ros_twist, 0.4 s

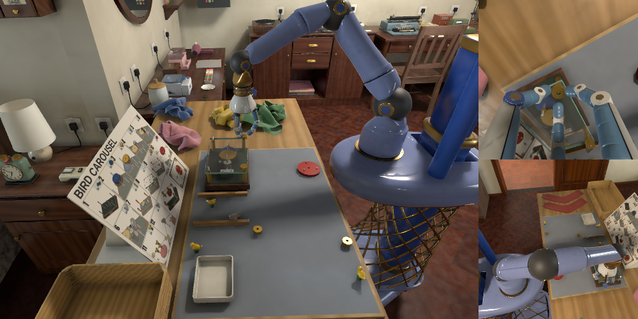R 539 -65 113, 0 0 -100, -53 85 0, 26, tips 0 -22 148, 18 11 147, -18 11 146. Base. Camera 556 849 648, 0 -81 -58, -100 2 -3

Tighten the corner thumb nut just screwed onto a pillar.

twist: {linear: {x: 0.000, y: -0.001, z: 0.034}, angular: {x: 0.00, y: 0.00, z: 0.00}}
gripper: {position: 0.040}
thumb: {thumb_x: 0.000, thumb_y: -0.013, thumb_z: -0.002}
index: {index_x: 0.013, index_y: 0.007, index_z: 0.001}
middle: {middle_x: -0.015, middle_y: 0.008, middle_z: -0.001}
cmd_vel: {linear: {x: 0.000, y: 0.000}, angular: {z: 0.000}}
